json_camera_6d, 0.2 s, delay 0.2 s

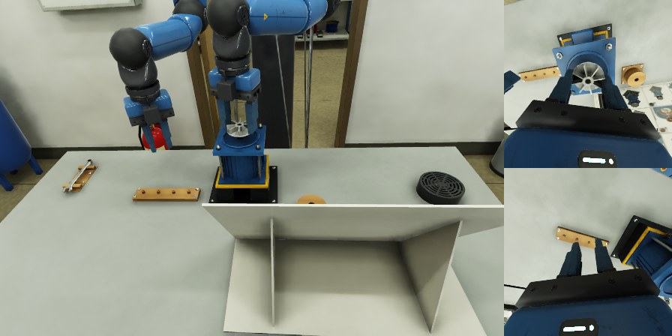R -222 -59 716, 6 78 63, 91 -30 28, 28. L -29 -98 662, 6 78 63, 91 22 -36, 54. Camera 525, -6 -78 -63
{"right": {"position": [-0.222, -0.059, 0.716], "rotation": [-0.408, -0.554, 0.726, 0.911, -0.300, 0.283], "gripper": 0.028}, "left": {"position": [-0.029, -0.098, 0.662], "rotation": [0.419, -0.590, 0.690, 0.906, 0.221, -0.362], "gripper": 0.054}}

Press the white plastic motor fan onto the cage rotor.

{"right": {"position": [-0.222, -0.059, 0.716], "rotation": [-0.408, -0.555, 0.726, 0.911, -0.300, 0.283], "gripper": 0.028}, "left": {"position": [-0.027, -0.094, 0.667], "rotation": [0.420, -0.590, 0.689, 0.906, 0.221, -0.362], "gripper": 0.048}}
